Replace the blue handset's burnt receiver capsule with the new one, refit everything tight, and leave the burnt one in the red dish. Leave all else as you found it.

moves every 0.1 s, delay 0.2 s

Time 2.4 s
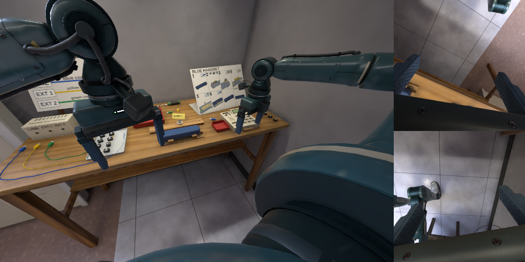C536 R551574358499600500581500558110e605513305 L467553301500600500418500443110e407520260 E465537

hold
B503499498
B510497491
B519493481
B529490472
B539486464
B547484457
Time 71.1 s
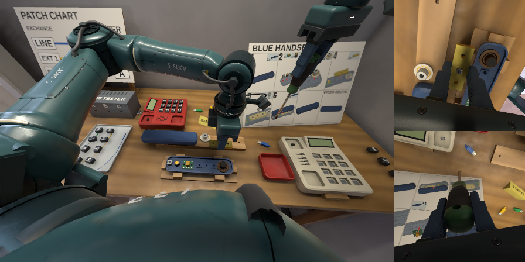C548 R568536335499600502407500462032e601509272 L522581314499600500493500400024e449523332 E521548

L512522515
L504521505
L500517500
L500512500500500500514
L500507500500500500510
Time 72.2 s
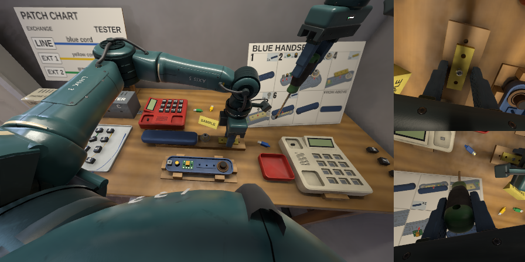C548 R568536335499600502407500462032e601509272 L528592322500600500493500400034e455530332 E521548

L497472490
L493471479
L489477465
L485486455
L485494456e499489498
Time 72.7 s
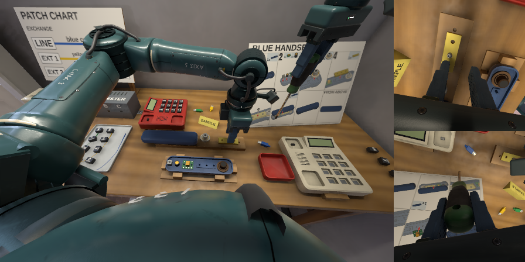C548 R568536335499600502407500462032e601509272 L526580313500600500493500400029e453523332 E521548

L488497463
L492502474
L495505485
L498505494
hold
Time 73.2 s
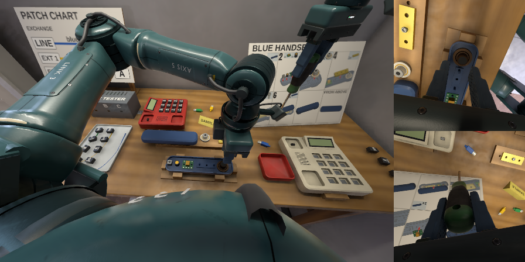C548 R568536335499600502407500462032e601509272 L520579297500600501493501400029e453520331 E521548

hold
hold
L500508500
L500515500
L499519500
L499518500
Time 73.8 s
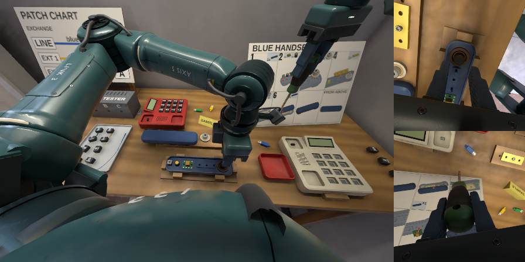C548 R568536335499600502407500462032e601509272 L520582296499600500493500400029e454522331 E521548

L500515500
L500511500
L500506500
hold
hold
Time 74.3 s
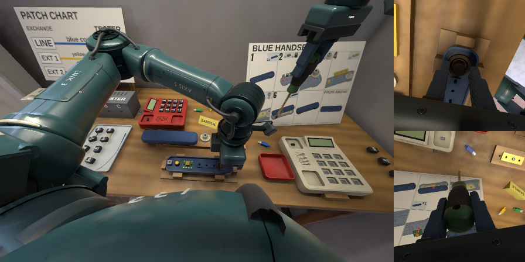C548 R568536335499600502407500462032e601509272 L520589296499600500493500400029e454526332 E521548

L500500500500500499487
hold
hold
hold
hold
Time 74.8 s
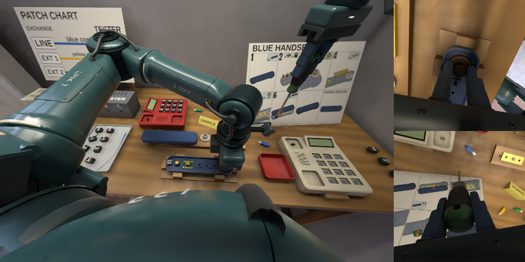C548 R568536335499600502407500462032e601509272 L520589296500600500493500400019e454526332 E521548

hold
L500491500
L502480500
L509469500
L519465499
L536473499
L550486498499501501500
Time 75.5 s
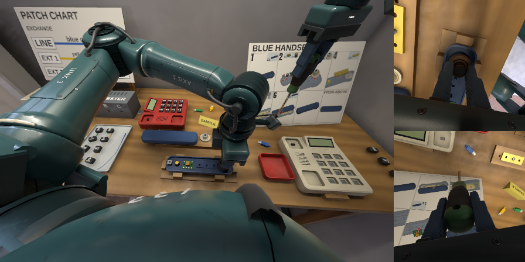C548 R568536335499600502407500462032e601509272 L522580296501600500493500400019e457520331 E521548

R501500500 L558494498500502500500
L557496498500502499500
L551498499
L542501499500501499500
L528505499
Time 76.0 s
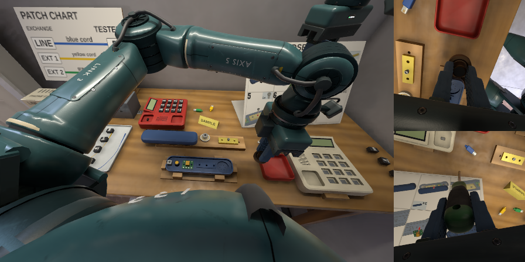C548 R568536335499600502407500462032e601509272 L549574296499600499491499400019e481519323 E521548

L516507500
L506505501
L502502501
hold
hold
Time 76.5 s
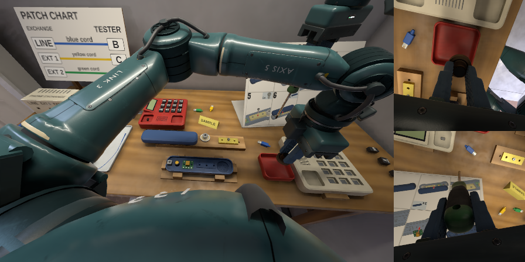C548 R568536335499600502407500462032e601509272 L559576295500600500491500400019e488520320 E521548

L500511500
L500521500
L500526500
L500526500
L500523500
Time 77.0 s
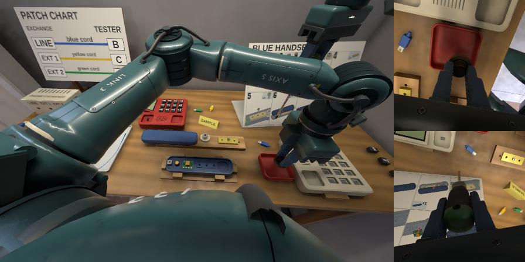C548 R568536335499600502407500462032e601509272 L559581295500600500491500400019e488523320 E521548

L500519500
L500516500
L500514500500501500514
L500508500500501500509
L500503500500500500500
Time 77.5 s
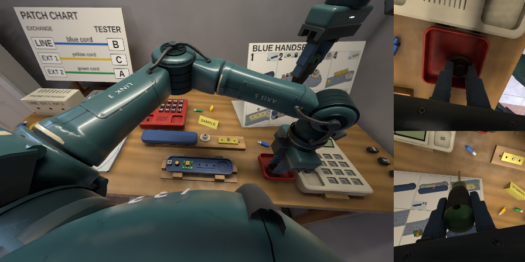C548 R568536335499600502407500462032e601509272 L559593295500600500490500400019e489529321 E521548

hold
hold
hold
L500488500
L498475500500500500504
L492462504
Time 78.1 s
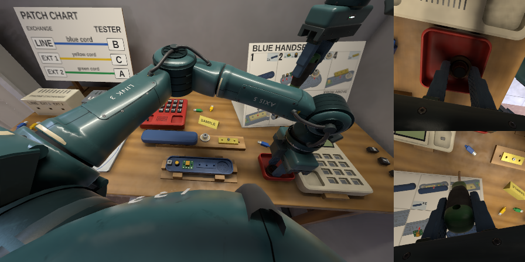C548 R568536335499600502407500462032e601509271 L559592295500600499490499400028e489529321 E521548

L483459509
L467471520
L452488529
L444497534e442496519
L442499534
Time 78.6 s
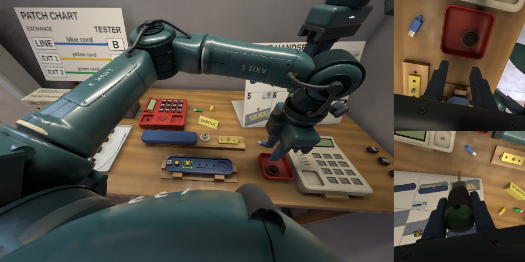C548 R568536335499600502407500462032e601509272 L546577303501600500490500400032e475521327 E521548

L442500534
L443501534501500501500
L448501531
L456502526
L470505518
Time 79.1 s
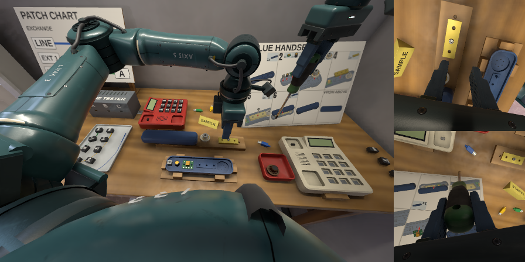C548 R568536335499600502407500462032e601509272 L517576320501600500490500400032e442522331 E521548

L482508510
L493506504
hold
hold
L500500500
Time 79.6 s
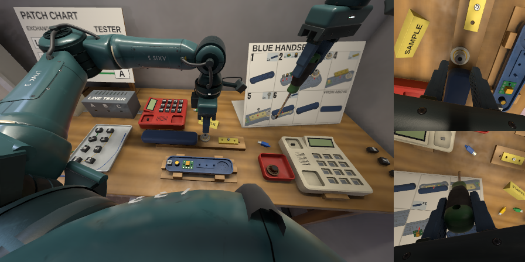C548 R568536335499600502407500462032e601509272 L508579326500600500490500401032e433524330 E521548

L500501500
L500509500
L499517499
L499520499
L500520499
L500517500
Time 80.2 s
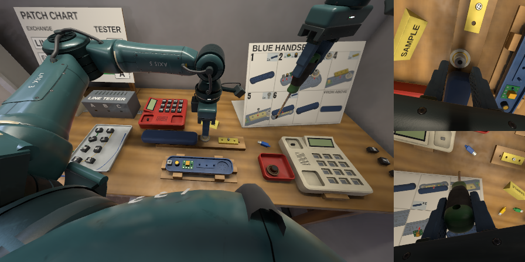C548 R568536335499600502407500462032e601509272 L508584325500600500490500400032e433527331 E521548

L500513500e500502500
L500507500
hold
hold
L500500500499500500484
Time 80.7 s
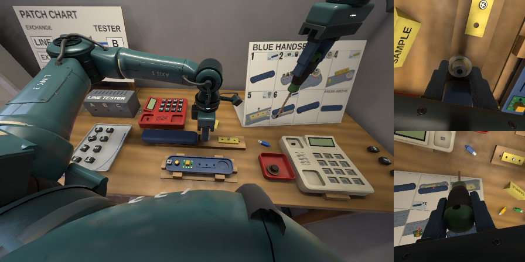C548 R568536335499600502407500462032e601508272 L508589325500600500490500400032e433528331 E521548

hold
L500500500500500500500
hold
hold
hold
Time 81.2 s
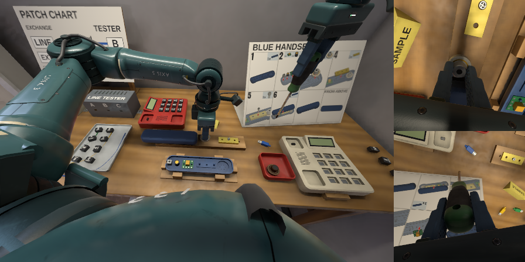C548 R568536335499600502407500462032e601508272 L508589325500600500490500400019e433528331 E521548

L500490499500500500497
L501480497
L507477484
L514481468500499500500
L519489454500498500500
L521496449500498500500
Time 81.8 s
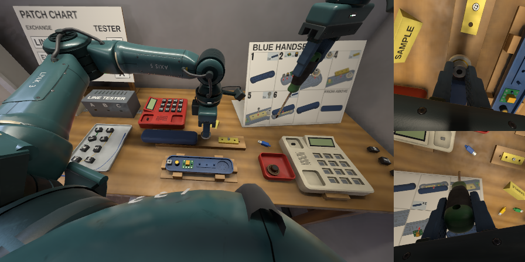C548 R568536335499600502407500462032e601508272 L510582321500600500490500400019e437524331 E521548

L520501452499498500500
L516502461
L510506476500499500500
L505509488
L502508496
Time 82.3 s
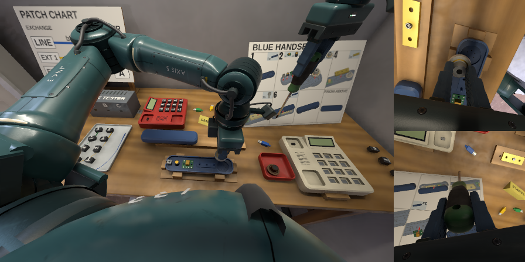C548 R568536335499600502407500462032e601508272 L519581298500600500493500400019e453522331 E521548

hold
hold
hold
L500504501
L500508501
L500508500
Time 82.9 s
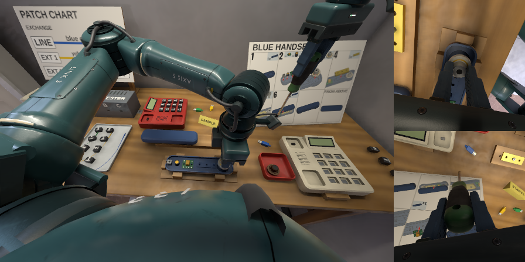C548 R568536335499600502407500462032e601508272 L520583296500600500494500400019e454523331 E521548

L500505500
L500504500
L500504500
L500504500
L500504500
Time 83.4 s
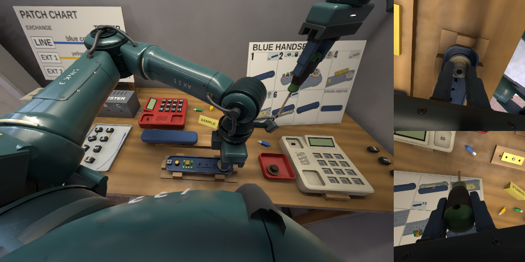C548 R568536335499600502407500462032e601508272 L520587296500600500494500400019e454525332 E521548

L500503500
L500502500500500500507
hold
hold
hold
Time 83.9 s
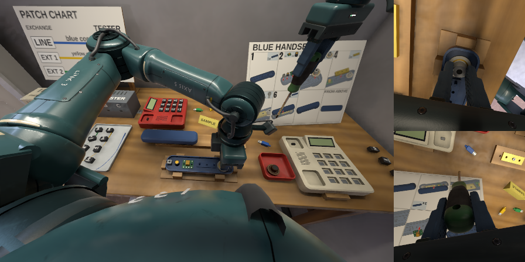C548 R568536335499600502407500462032e601508272 L520588296500600500494500400025e454525332 E521548

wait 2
L500492500
L501483503500500500508
L504478513
L508480525
L512487538e496495500
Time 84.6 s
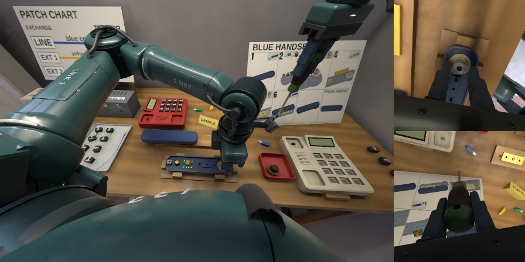C548 R568536335499600502407500462032e601508272 L520584298500600500494500400032e453523332 E521548

L514495545e497499501
L513500542e501504501
L511503534e504503500
L508505522e504502500
L504506512e501505501
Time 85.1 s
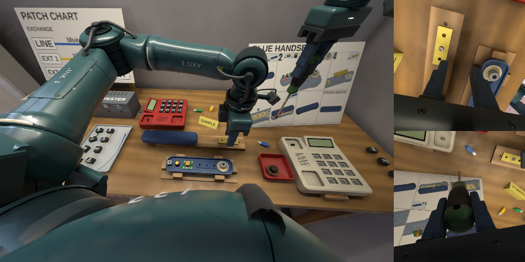C548 R568537335499600502407500462032e601509272 L527580317500600500494500400034e453523331 E521548

L502505505e499505501
Le499500500
hold
hold
hold
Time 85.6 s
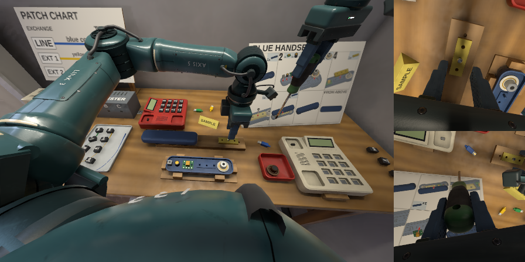C548 R568536335499600502407500462032e601509272 L528582322500600500494500400034e454524332 E521548

hold
L500508500500501500500
L500515500500502500500
L499519499
L499518499500501500500
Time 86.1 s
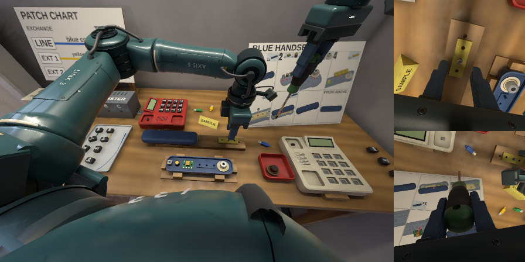C548 R568536335499600502407500462032e601509272 L528585322500600500492500400034e454526332 E521548

L500516500
L500512500
L500506500
hold
hold
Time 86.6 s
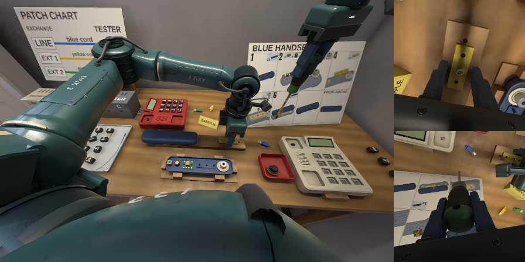C548 R568536335499600502407500462032e601509272 L528592322500600500491500400034e454529332 E521548

L500500500500500500487
hold
hold
hold
hold
L500500500500500500497
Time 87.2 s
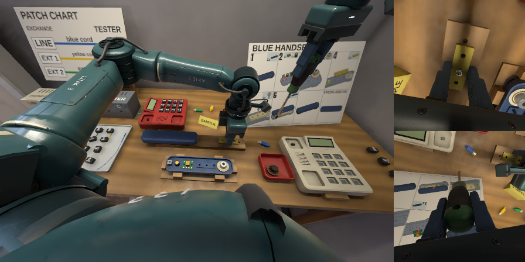C548 R568536335499600502407500462032e601509272 L528592322500600500491500400024e454529332 E521548

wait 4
L500491500
L499481499
L493472492
L486470483
L475480471
L468492462499499500500
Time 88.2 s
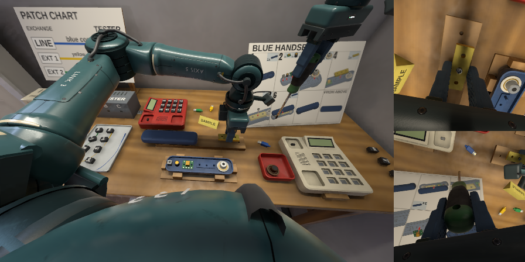C548 R568536335499600502407500462032e601509272 L525582318500600500491500400024e451524332 E521548

L466499460
L469500463
L476504471
L484507480e494499499
L491510489
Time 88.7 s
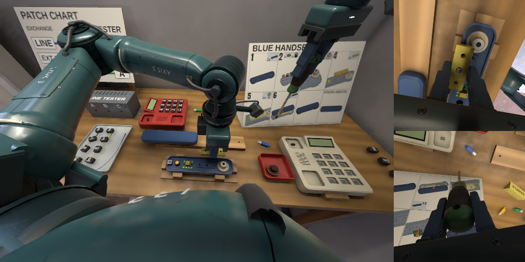C548 R568536335499600502407500462032e601509272 L510581300501600500492500400024e441523331 E521548

L496511496500499500500
L499508499
hold
hold
hold
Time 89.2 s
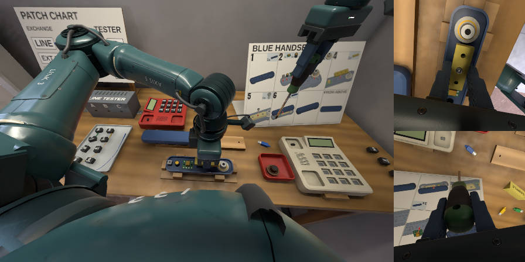C548 R568536335499600502407500462032e601509272 L507585297500600500493500400024e440524331 E521548

L501501500
L501503500
L501504500
L501504500
L500504500
L500505500
L500505500
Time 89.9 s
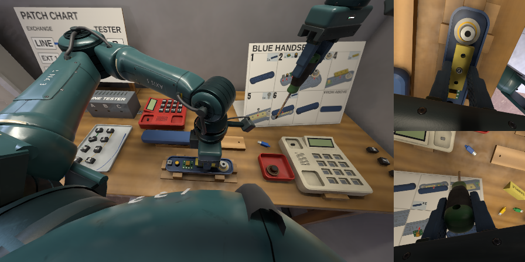C548 R568536335499600502407500462032e601509272 L508587297500600500493500400024e441525332 E521548

L500504500
L500503500
L500503500500500500515
L500502500500500500506
hold
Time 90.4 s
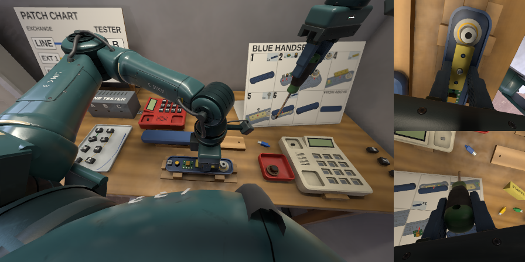C548 R568536335499600502407500462032e601509272 L508589297500600500493500400024e441526332 E521548

hold
hold
hold
L499490500
L497480502500501499500
L489474510500504497500
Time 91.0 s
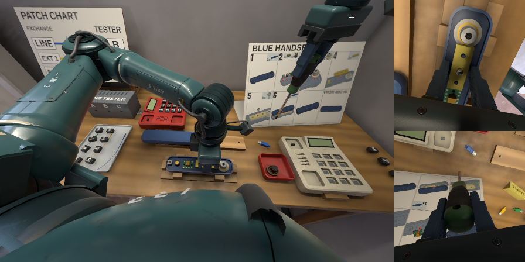C548 R568536335499600502407500462032e601509272 L508589297500600500493500400030e441526332 E521548

L478474519499508495500
L467477528499511493500
R498499499 L460482534499513492500
R490500494500497499500 L458485536498515492500
R480500488500493499500 L459486534497515492500
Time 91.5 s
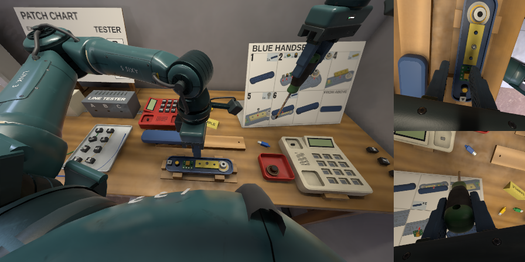C548 R568536335499600502407500462032e601509272 L497577306509600498481500402030e416525324 E521548

R467500481500489500500 L465487529498513493500
R457500474500485501500e497497501 L471489524498510494500e470504475
R450501469500482500500e493495503 L480493517499507496500
R446501467500481500500e488494506 L488496510499505498500
R444501466500481500500e484495509 L495498504
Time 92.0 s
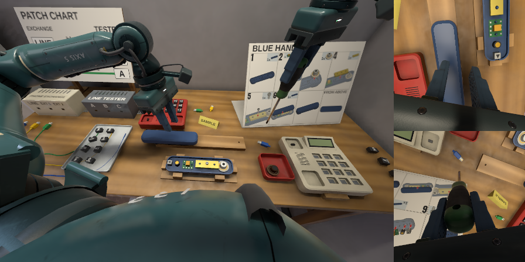C548 R556537327499600502414500448032e601508272 L480570321521597491460500408030e396530312 E521548

R443501466500481501500e480495511 L498499502
R443500466499481501500e475494513
R445501466499481500500e471493513
R452502470500483500500e472494511
R461504476500486500500e475496509
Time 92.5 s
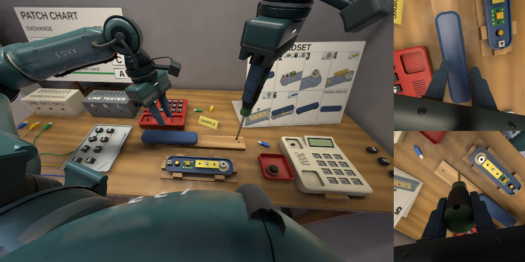C548 R524537307499600502440501420032e588504278 L477569324522597489456500410030e394530309 E521548

R473508484500491501500
R483514490500494501500
R493516496
R497515498
R500509500
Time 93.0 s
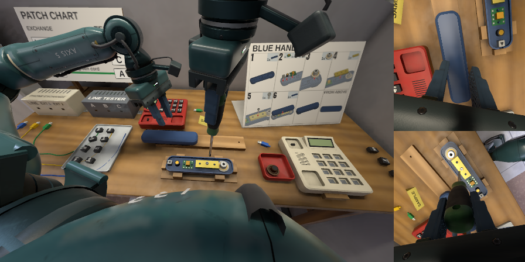C548 R508542297498600502457501410032e580505282 L477569324522597489456500410030e394530309 E521548

hold
hold
hold
R500503500
R500506500499500500500
R500508500
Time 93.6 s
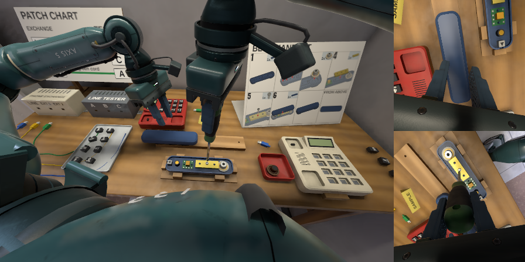C548 R508545297498600502456501410032e581507282 L477569324522597489456500410030e394530309 E521548

R500508500500502500500
R500505500500512500500
R500502500500524500500e500493497
R500502500500530500500
R500502500500529500500
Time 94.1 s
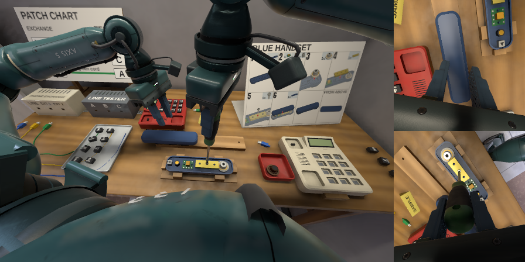C548 R508548297498600501446500416032e581507282 L477569324522597489457500410030e394530309 E521548

R500502500500519500500e500493497
hold
hold
hold
R500502500500525500500
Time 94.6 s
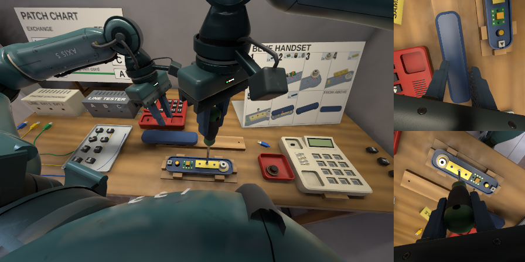C548 R508549297499600502422500438032e581504281 L477569324522597489457500410030e394530309 E521548

R501502500500550500500e498485492
R501502500500561500500
R500502500500562500500e495479489
R500502500500563499500
R500502499500562499500e493479488
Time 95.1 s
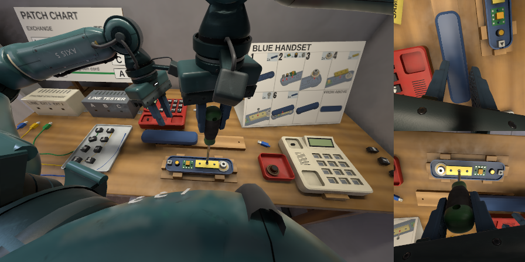C548 R508548297500600503401500489032e581499278 L477569324522597489457500410030e394530309 E521548

R501502499500561500500
R500502500500557500500e493481488
R500502500500536500500
R500502500500514499500
hold
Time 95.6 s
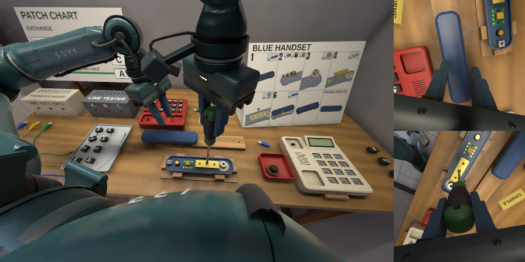C548 R508548297502600501445500583032e577488272 L477569324522597489457500410030e394530309 E521548

R500502500500501500500
hold
hold
R500502500500524500500
R500502499500549500500e492484488
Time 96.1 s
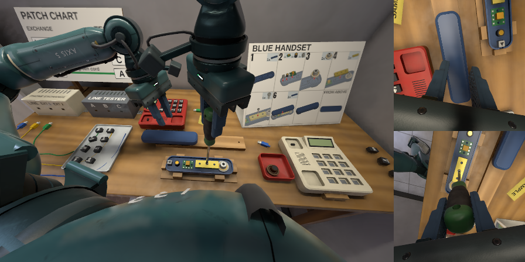C548 R508548297502600501456500590032e577487271 L477569324522597489456500410030e394530309 E521548

R500502499500561500500
R500502499500562499500e487479483
R500502500500562499500
R499502500500562499500
R499502500501562500500e491490490
